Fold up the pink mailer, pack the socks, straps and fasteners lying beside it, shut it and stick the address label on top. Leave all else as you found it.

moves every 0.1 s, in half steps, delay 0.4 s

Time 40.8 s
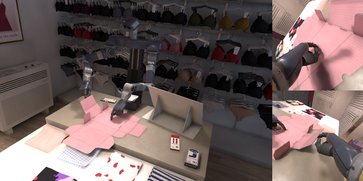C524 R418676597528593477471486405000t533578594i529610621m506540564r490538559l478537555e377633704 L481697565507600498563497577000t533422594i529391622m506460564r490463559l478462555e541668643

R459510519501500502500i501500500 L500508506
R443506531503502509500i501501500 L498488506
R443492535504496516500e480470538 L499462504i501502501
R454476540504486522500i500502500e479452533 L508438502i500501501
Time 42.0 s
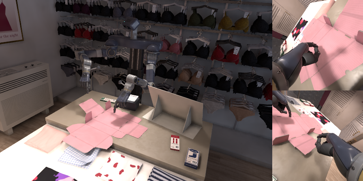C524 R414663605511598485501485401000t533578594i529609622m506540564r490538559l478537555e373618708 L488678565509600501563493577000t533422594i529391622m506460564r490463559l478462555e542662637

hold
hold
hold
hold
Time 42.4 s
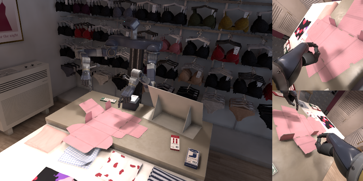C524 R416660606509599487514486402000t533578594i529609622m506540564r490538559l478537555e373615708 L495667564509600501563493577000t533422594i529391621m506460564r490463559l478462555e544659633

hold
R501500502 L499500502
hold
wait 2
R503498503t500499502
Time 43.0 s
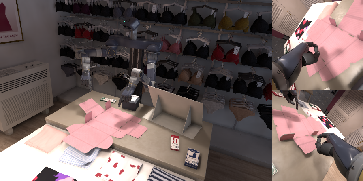C524 R416660606509599487514486402000t533578594i529609622m506540564r490538559l478537555e373615708 L495666564510600501563493577000t533422594i529391621m506460564r490463559l478462555e544658633

Rt499486515i498499501m500498511
Rt495461529i497498502m499508538r500501501l500500501
Rt490435529i496496503m500536556r500502505l501500501
Rt486428514i497497502m498559546r500501504l501501504
Rt487451501i498498501m500551522
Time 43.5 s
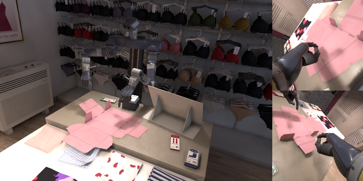C524 R416660606509599487514486402000t533577596i529609622m506540564r490538559l478537555e373615708 L495667564510600501563493577000t533422594i529391621m506460564r490463559l478462555e544658633

Rt492472495m503530503r500500502
Rm502515500
Rl500501501
Rr500501501
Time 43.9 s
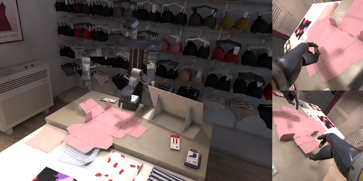C524 R416660606509599487514486402074t521506627i525606624m504583625r490539563l479538557e373615708 L495667564510600501563493577000t533422594i529391621m506460564r490463559l478462555e544658633

R502500501t500503501i500498501m500499500r500501502
R508502486496492507500i500497501m500497499r500501501
R518508462490482520500t500505501i500499500m500499499
R526512441487474529500t500506501i500495501m500496500
R532514428485468535500t500506500i500493500m500493500
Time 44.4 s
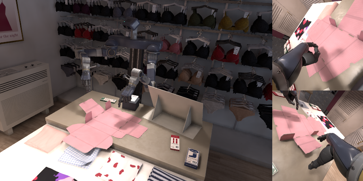C524 R416660606509599487514486402096t515488623i524606624m507606626r490539565l478539559e373615708 L495667564510600501563493577000t533422594i529391621m506460564r490463559l478462555e544658633

R534514423482464538500t499505500i500489500m500488500e525494424
R531514424480462540500t499505500i500495500m500494500e528492427
R531514424480462540500t500510500i500491500m500490500
R532514422480464540500t500506500i500498500m500498500
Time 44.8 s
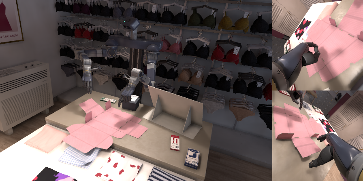C524 R418662598499598482528483406094t516494624i524602625m506603625r490540566l478539560e375615700 L495667564510600501563493577000t533422594i529391621m506460564r490463559l478462555e544658633

R532514422480464540500t500500499i500501500m500499500
R531516426480462540500t500505500i500495500m500493500e547504435
R526522428483466537500t500512500i500489500m500488500e547504443
R520528429484470533500m500488500
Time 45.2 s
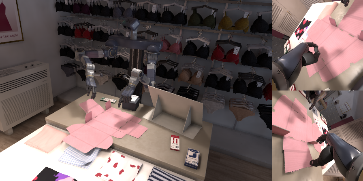C524 R424665580478591465558483420075t515502625i524591626m506592625r490540566l478539560e381614684 L495667564510600501563493577000t533422594i529391621m506460564r490463559l478462555e544659633

R506534439487478521500t500509500m500495500
R492534458493490510500t500503500i500495500m500496500
R487526479t500502500
Rt500505499i500496499m500496499r500500499l500500499
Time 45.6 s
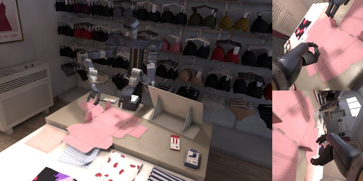C524 R431668562466577446580494441060t515509624i524584626m506583625r490540566l478539560e391615671 L495667563510600501563493577000t533422594i529391621m506460564r490463559l478462555e544658633

Rt500499500i500498500m500499500l501500500
Rt500499500r500500501
Rt500499500r500500501
hold
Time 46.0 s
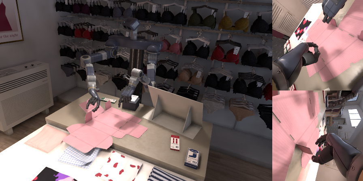C524 R430675551464570438586500449044t515517624i524577626m506576625r490540566l478539560e398622665 L495667563509600501563493577000t533422594i529391621m506460564r490463559l478462555e544659633

R500502500t500501500
R499514498
R496522493t500501500i500498500m500499500
R493526489t500506499i500496499m500497499r500501498l500500499
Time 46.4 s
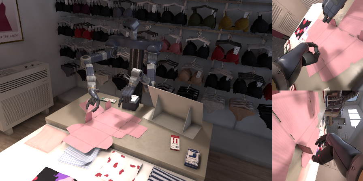C524 R430675551464570438586500449042t515518624i524575626m506575625r490540566l479539560e398622665 L495667564509600501563493577000t533422594i529391621m506460564r490463559l478462555e544659633

R493526489t500501500i500499500m500499500r500501500l499500500
R494526492r500500501
R492524491t500499500i499500500r500500501
R493524489500500500500t500505500i500497500m500498500r500500499l501500499
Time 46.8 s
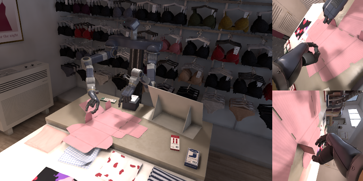C524 R430678550464570438586499449041t515519624i524574626m506575625r490540566l479539560e400625664 L495667564510600501563493577000t533422594i529391621m506460564r490463559l478462555e544659633

R494522492t500500501i500499500m500499500r499500500l501500500
R499512498
Rt500498500r500500501
Ri500501500
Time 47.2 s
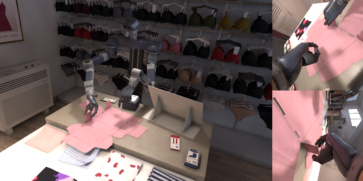C524 R427685546464570438586499449037t515521624i523573625m506574625r490540566l478539559e404630663 L495667564510600501563493577000t533422594i529391621m506460564r490463559l478462555e544659633

hold
hold
R501498502t500505500i500495500m500495500
hold
Ri500495500m500495500
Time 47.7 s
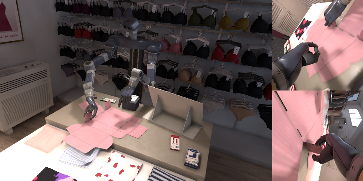C524 R427688545464570438586499449036t515521624i524572625m506572625r490540566l479539559e406633662 L495667564509600501563493577000t533422594i529391621m506460564r490463559l478462555e544659633

Rt500504500i500494500m500495500
Ri500495500m500495500
Rt500504500i500494500m500495500
Rt500504500i500494500m500495500
Rt500504500i500494500m500495500
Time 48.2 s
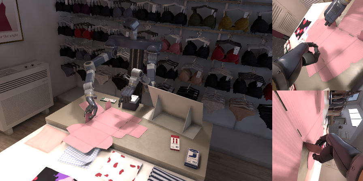C524 R427688545464570438586499449027t515526624i524568626m506568625r490540566l479539559e407633662 L495667564509600501563493577000t533422594i529391621m506460564r490463559l478462555e544659633

Rt500504500i500494500m500495500
Rt500504500i500494500m500495500
Rt500504500i500494500m500495500
Rt500504500m500495500
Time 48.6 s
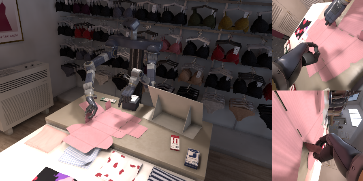C524 R427688545464570438586499449017t515529624i524561626m506562625r490540566l479539559e407633662 L495667564509600501563493577000t533422594i529391621m506460564r490463559l478462555e544659633

Rt500505500i500497499m500495500
Rt500507498i499494498m500497498r500500499
Rt501517493i497489495m499494495r500500497l500500498
Rt503527487i495485493m499490493
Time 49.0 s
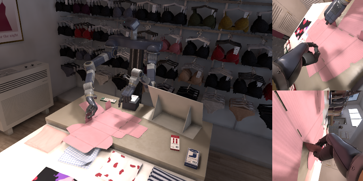C524 R427688545464570438586499449004t515535624i524553626m506555625r490540566l479539559e407633662 L495667564509600501563493577000t533422594i529391621m506460564r490463559l478462555e544659633

Rt503527487i495484493m499489494r500500497l501500497
Rm499488494r500500497
Ri499483493r500500497l501501498
Rr500500497l500500498
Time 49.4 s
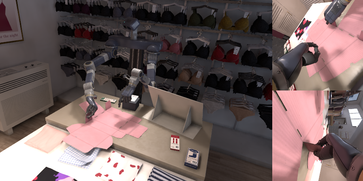C524 R427688545464570438586499449000t515538624i524551626m506551624r490540565l479539559e407633662 L495667564509600501563493577000t533422594i529391621m506460564r490463559l478462555e544659633

Ri497484493r500500497l500500498
hold
Ri495486493r500501497l500501498
R500496506
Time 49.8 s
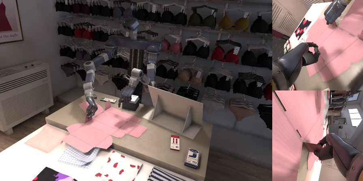C524 R427688545464570438586499449000t515539624i522550626m508551624r490540561l479540556e407633662 L495667564509600501563493577000t533422594i529391621m506460564r490463559l478462555e544659633

Rt502528487i493488494l500501498
hold
Rm496488493r499501499l500501499
hold
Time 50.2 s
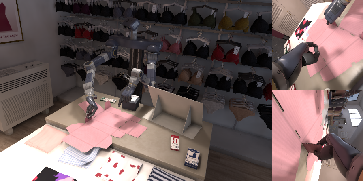C524 R427688545464570438586499449000t516538624i527549625m509551624r490540558l479540553e407633662 L495667564509600501563493577000t533422594i529391621m506460564r490463559l478462555e544659633

hold
R495494515500498500500t504527488i496486494r500501499e490494505
R486492531500496500500
R474490538500494500500
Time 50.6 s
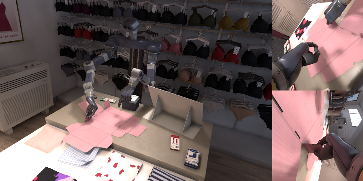C524 R427688545464570438586499449000t515538624i523550625m509551625r490542556l478541551e406633662 L495667564510600501563493577000t533422594i529391621m506460564r490463559l478462555e544659633

R468494536500492500500
R463494531500492500500
R463496524500492500500
R476496516
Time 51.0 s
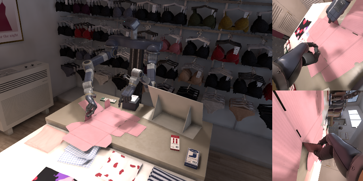C524 R425687549465570437587500451000t516539624i522551626m508551624r490542556l478542551e403632664 L495667563509600501563493577000t533422594i529391621m506460564r490463559l478462555e544659633

R491498508500498500500
hold
hold
hold
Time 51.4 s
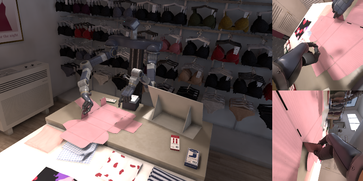C524 R417686554469570435590499456000t516539624i522551626m508551624r490543556l478542551e396635671 L495667564510600501563493577000t533422594i529391621m506460564r490463559l478462555e544659633

hold
R513498491
R525498478m496487492r500501500
R533496473
R532496470
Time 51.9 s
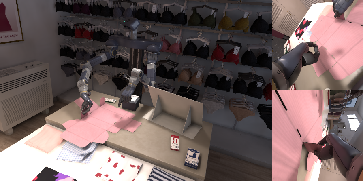C524 R416686555470570435590499457000t516539624i522551626m508551624r490543556l478542551e396636672 L495667564510600501563493577000t533422594i529391621m506460564r490463559l478462555e544659633

R529498465
R526502462500498500500
R524504463
R521502471
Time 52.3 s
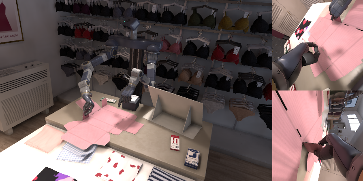C524 R420686551469570435590499457000t516538624i522550626m508551624r490543556l478542551e400636668 L495667564510600501563493577000t533422594i529391621m506460564r490463559l478462555e544659633

R513500485
R505498497
hold
hold
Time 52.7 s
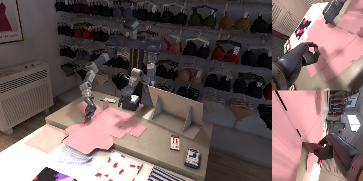C524 R427687541470570435591499458000t516538624i522550626m508551624r490543556l478542551e412635659 L495667564510600501563493577000t533422594i529391621m506460564r490463559l478462555e544659633

Rt502521491i498489495m497489493 L504494507499500502500
R501494504t501507498i500496499m499497499 L509490513499500504500
R502494507t500499500i500501500m500501500 L509488517498498506500
R503490509t500498500i500502500m501502500 L510484522498498508500
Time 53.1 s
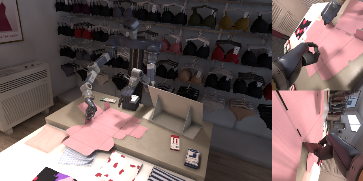C524 R428687539470570435591500458000t516538624i522550626m508551624r490543556l478542551e417635657 L495667564509600501563493577000t533422594i529391621m506460564r490463559l478462555e544659633

R507474517t500498499i500506501m501503499e472486510 L511482526500500508500
R513454525t500497500i500505501m501505500e453474517 L511480526500500508500
R519436533t500489500i501519500m500514501r500498504l501498502e446462519 L512478531497498510500
R524424537t499481500i501523499m500517501r500499503l501497503e450452520 L512478535497498510500
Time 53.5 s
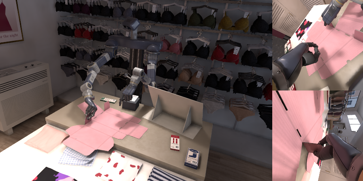C524 R428687540470570435591500458000t516536624i523551626m508552625r490543556l478542551e416635657 L497665566506600500563496577000t533422594i529391621m506460564r490463559l478462555e545660634

R528412546t499486500i501518499m498516501r500498507l500498505e449436522 L512476535499498510500
R526406558501502496500t500503500i501501499m499501500r500500504e448428526 L514476536498498512500
R517414574504512487500t500501500i500503500m498504500r500500504l500500503e444424539 L516476538498498512500
R506428590510524474500t500499500m498504500r500500502e443428552 L516476538498498512500
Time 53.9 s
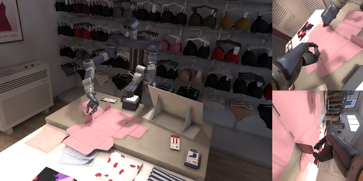C524 R431676545470570435591500458018t516528624i523560627m509562625r490542558l479540552e406629661 L499661572499600499562502578000t533422594i529391621m506460564r490463559l478462555e546663637

R493450598513532464500t500494500i500507500m499507500r500500502l501500502e445442565 L513474540498498512500
R486468600515538458500t500497500i500503500m499503500e450466568 L511474539498498512500
R482474601515540457500t500497500i500503500m500502500r500499501l500500502e451484577 L511476539499498510500
R480474601515540457500t500497500i500502500m500502500r500499501l500500501e457492579 L512478537499498510500
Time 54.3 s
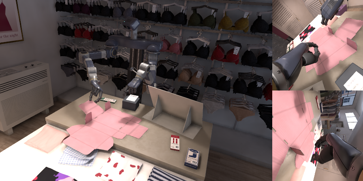C524 R435658558471573438588495452035t515522624i523571626m507572625r490541563l478539557e393613668 L501655580490599497561508579000t533422594i529391621m506460564r490463559l478462555e548666641

R480476601515540457500r500499501e462498583 L512480535499500510500
R481476599515540457500t500498500i500502500m500502500 L511478533499500510500
R482476599515540457500 L510480528497498510500
R483474597515540457500t500498500i500502500m500502500 L511484526498498508500
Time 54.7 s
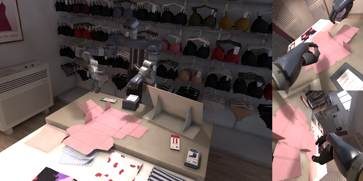C524 R432651581480586453567477429045t515517624i523577626m506577625r490541565l479539559e381604683 L504650588482598495558515580000t533422594i529391621m506460564r490463559l478462555e549669644

R483474597515540458500e487508590 L511486524500498508500
R484476593514538460500e493506592 L508488521500500506500e509502505
R489480578512532466500e496508580 L507490517499500504500
R493486558510524474500e500506561 L509492513499500504500
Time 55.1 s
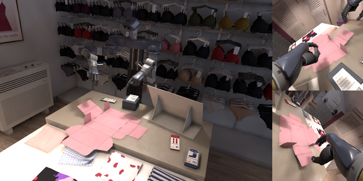C524 R428647604497594467534470411049t515515624i523579626m506579625r490540566l479539559e374605703 L505646594474596493556521580000t533422594i529391621m506460564r490463559l478462555e549671647

R496494532507512485500 L506496508
R500496508502504494500
hold
hold
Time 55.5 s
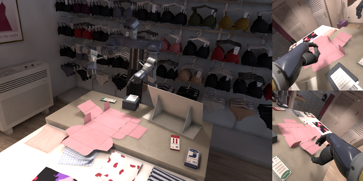C524 R425643623516595474501474403052t515514624i523580626m507580625r490540566l479539559e372607723 L507643598470595492555524580000t533422594i529391621m506460564r490463559l478462555e551671648

hold
hold
L503498503
hold
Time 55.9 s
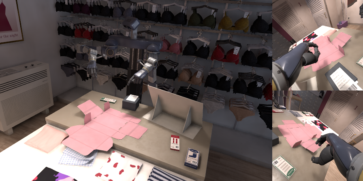C524 R425643625519595475497475403052t515514624i523580626m507580625r490540566l479539559e372608727 L507643599470595492555524580000t533422594i529391621m506460564r490463559l478462555e551672649

hold
L501498502
hold
L501498502499500502500
Rt505502501i500504500m500501500
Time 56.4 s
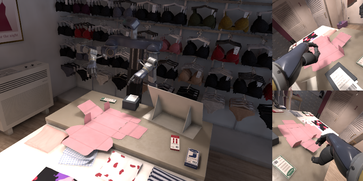C524 R425642625519595475497475403052t515514624i523580626m507580625r490540566l479539559e372608727 L507643599470595492555524580000t533422594i529391621m506460564r490463559l478462555e551672649

Rt529516499i501516499m500513502r500499505l500500501
Rt550539487i502542489m499538499r498509535l500499513
Rt548559469i503549479m498557487r493551554l493522540
Rt519567456i501537479m498555476r493595530l483565536
Rt491554462i501519486r495587499l479577512
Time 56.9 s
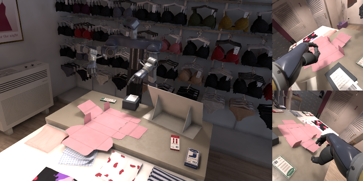C524 R425642625519595475497475403052t518515625i524582626m507581625r490540566l479539559e372608727 L507643599469595492555525580000t533422594i529391621m506460564r490463559l478462555e551672649

Rt484530479i500511490r499548482l487557488
Rt490511493i501505496m500501498r500513491l497519490
Rt498496507i501495505m500479514r501493505l500504497
Rt493488514i502482515m500423519r503446516l503478512
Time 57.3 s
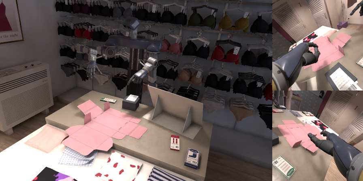C524 R425643625519595475497475403042t572583588i526634605m505646610r483612619l467581605e372608727 L507643599469595492555525580000t533422594i529391621m506460564r490463559l478462555e551672649

Rt484483516i502477517m501395481r506407489l512437506
Rt477483511i501478514m501419445r506417449l518423473
Rt483489505i500485508r504458444l513449452
Rt490493503l507486462
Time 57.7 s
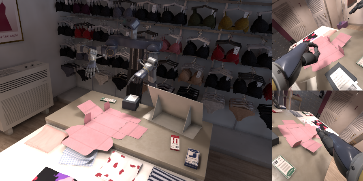C524 R425643625519595475497475403023t559599580i527637604m505637615r483631610l459616592e372608727 L507643599469595492555525580000t533422594i529391621m506460564r490463559l478462555e551672649

Rt496498499i500497501m500500493l503500487
Rt499498500m500501495r500501494l501501495
B499497501
B496492503
